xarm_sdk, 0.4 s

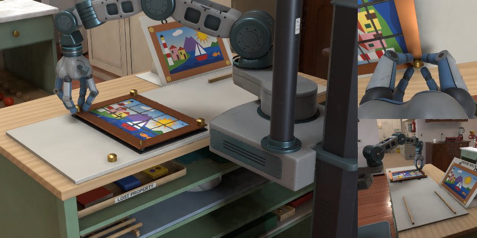R 661 268 849, 0 0 -100, 82 57 0, 33, tips 0 -26 158, 26 0 158, 0 26 157, -26 0 157. Base. Camera -838 1086 1493, 72 -58 -38, -64 -77 -2
arm.set_servo_cartesian([660.6, 267.6, 849.4, 180.0, -0.3, 124.8])
arm.set_gripper_position(176)
arm.move_thumb(0.0, -26.3, 157.6)
arm.move_index(25.7, 0.0, 157.5)
arm.move_middle(0.0, 25.8, 157.1)
arm.move_ring(-25.9, 0.0, 157.0)
base.move(0.0, 0.0, 0.0)

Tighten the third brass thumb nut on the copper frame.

arm.set_servo_cartesian([660.4, 267.6, 849.3, 180.0, -0.2, 124.7])
arm.set_gripper_position(124)
arm.move_thumb(0.0, -20.3, 157.6)
arm.move_index(20.7, 0.0, 157.6)
arm.move_middle(0.0, 21.8, 158.1)
arm.move_ring(-21.9, 0.0, 158.0)
